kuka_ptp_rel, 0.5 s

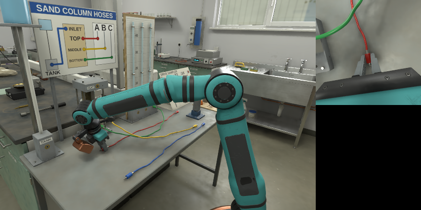R joints -27 15 96 -18 79 -57, 708 256 835, -1 -34 -94, -100 2 0, 15. Base. Camera 26 725 1371, 57 -74 -36, -78 -62 4

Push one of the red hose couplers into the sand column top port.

PTP_REL {A1 -0.49, A2 0.04, A3 -1.08, A4 0.15, A5 1.13, A6 0.13}
GRIP(0.2)
